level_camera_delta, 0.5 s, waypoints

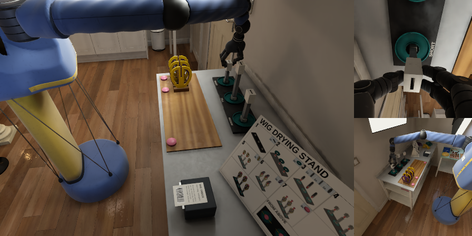R 316 592 1150, -4 94 33, -100 -2 -7, 26, tips 0 -25 176, 15 24 178, -15 23 178. Base. Camera 1556, -2 68 74, 100 2 0

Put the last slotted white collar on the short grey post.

R499511499501499500485t500519493i500486495m500485495 B500500500
